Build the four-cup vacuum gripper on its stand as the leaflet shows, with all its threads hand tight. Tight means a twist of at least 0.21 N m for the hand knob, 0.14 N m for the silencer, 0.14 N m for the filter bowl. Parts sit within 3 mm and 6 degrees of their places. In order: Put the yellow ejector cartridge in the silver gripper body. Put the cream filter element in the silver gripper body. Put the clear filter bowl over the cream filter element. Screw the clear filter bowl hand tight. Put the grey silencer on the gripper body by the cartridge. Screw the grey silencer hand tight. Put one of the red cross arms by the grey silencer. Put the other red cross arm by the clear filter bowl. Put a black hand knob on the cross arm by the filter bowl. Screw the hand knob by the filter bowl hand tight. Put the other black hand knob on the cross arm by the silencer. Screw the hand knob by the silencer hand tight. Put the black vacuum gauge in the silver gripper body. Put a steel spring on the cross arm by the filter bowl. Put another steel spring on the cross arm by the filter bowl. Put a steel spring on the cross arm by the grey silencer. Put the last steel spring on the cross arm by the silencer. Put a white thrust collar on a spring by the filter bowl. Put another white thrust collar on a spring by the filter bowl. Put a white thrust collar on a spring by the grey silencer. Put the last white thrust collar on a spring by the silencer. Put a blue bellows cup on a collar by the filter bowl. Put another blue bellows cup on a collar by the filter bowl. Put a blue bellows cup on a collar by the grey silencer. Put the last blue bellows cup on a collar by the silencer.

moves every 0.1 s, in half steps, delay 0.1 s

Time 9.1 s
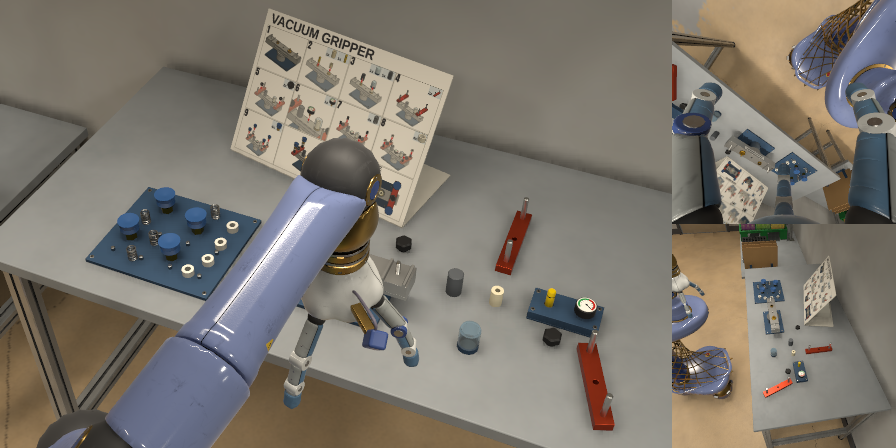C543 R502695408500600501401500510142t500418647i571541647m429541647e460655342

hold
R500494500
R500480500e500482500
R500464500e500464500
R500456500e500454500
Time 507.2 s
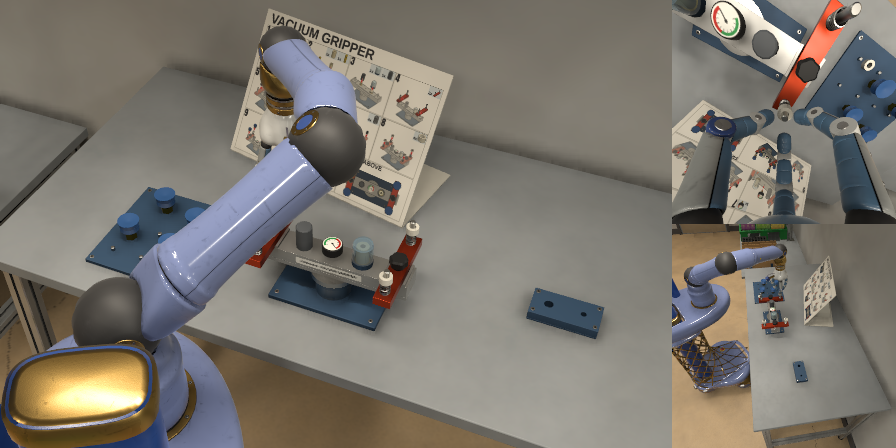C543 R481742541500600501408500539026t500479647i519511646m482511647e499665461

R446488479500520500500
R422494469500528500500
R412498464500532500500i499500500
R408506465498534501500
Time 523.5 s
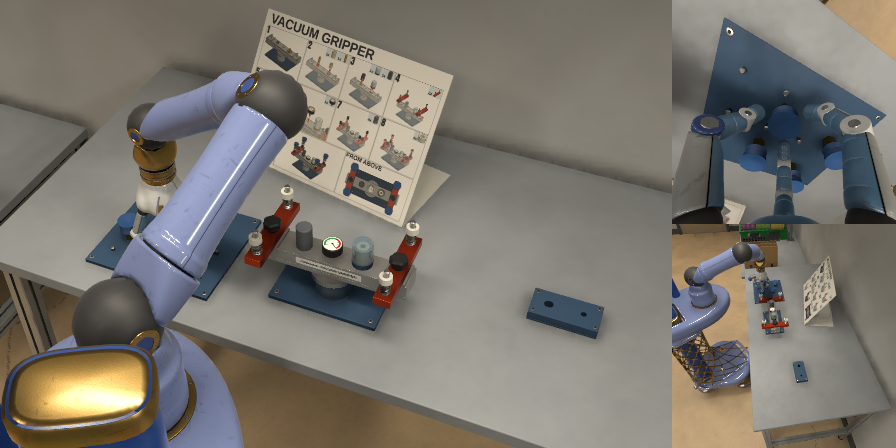C543 R428774534500600500408500539051t500467647i529517647m471517647e480669487

R500510500
R501508502
R500506500
R500504500
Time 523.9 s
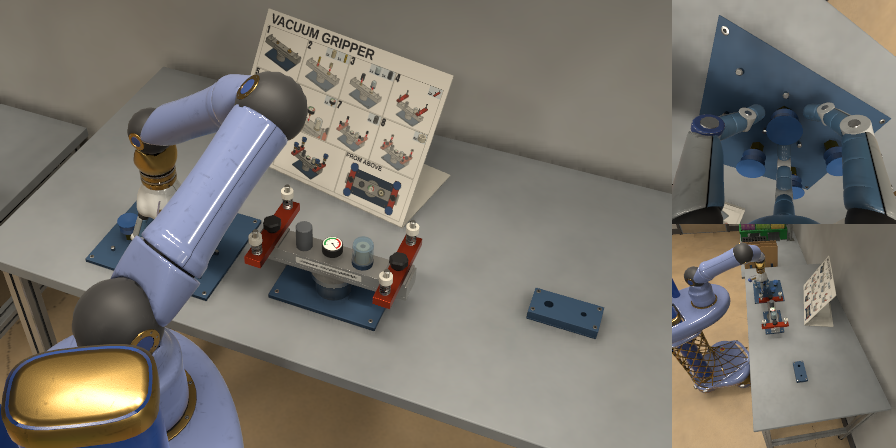C543 R428777534500600500408500539051t500467647i529517647m471517647e480670488

hold
hold
Rt500502500i497499500m502499500
Rt500505500i494497500m505497500
hold
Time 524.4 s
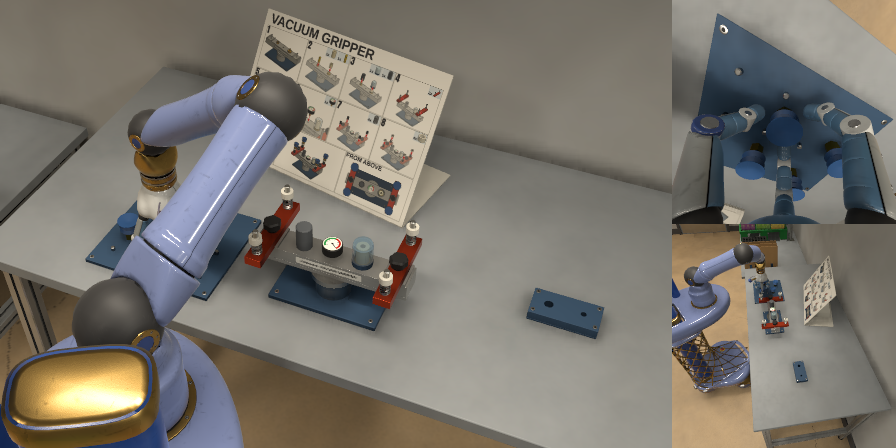C543 R428777534500600500408500539050t500467647i529517647m471517647e480671488

Rt500505500i495497499m505497500
Rt500505500i494497499m505497500
Rt500505500i495497500m505497500
Rt500505500i496497500m505497500
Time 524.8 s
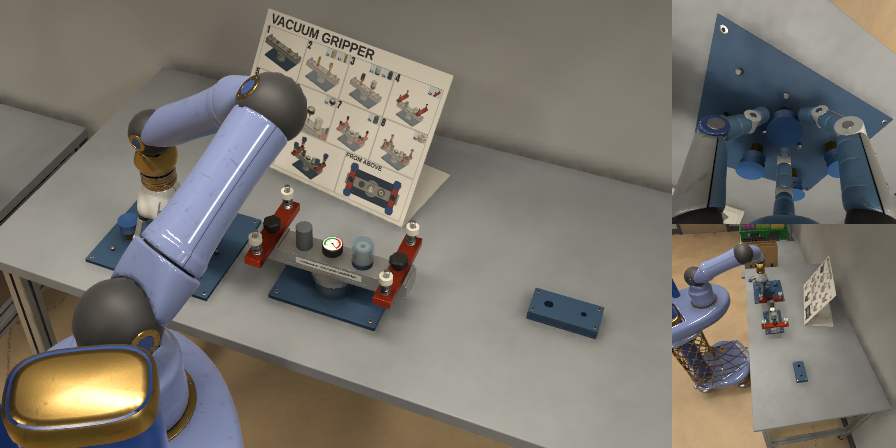C543 R428777534500600500408500539037t500473647i523513647m477513647e480671488

Rt500501500i501500500m502499500
Rt500504498i494496497m506496497
Rt500509496i487493494m512493494
Ri486492494
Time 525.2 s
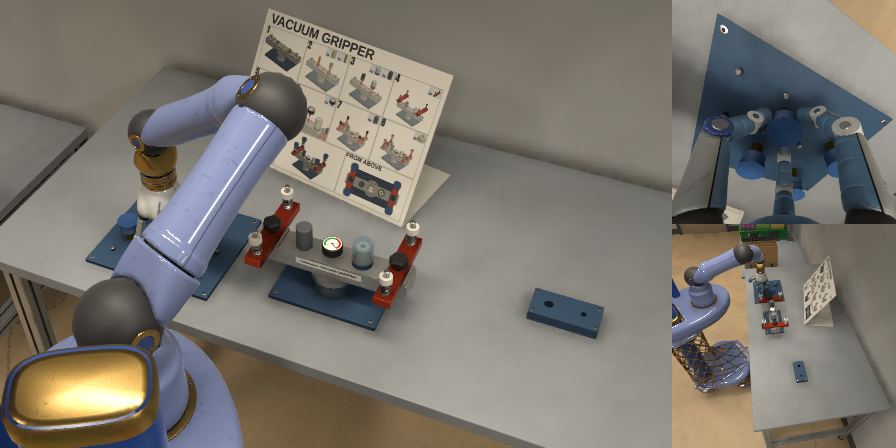C543 R428777534500600500408500539032t500476647i522512647m479512647e480671488

hold
Ri488493495
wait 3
R502492499
R502484499
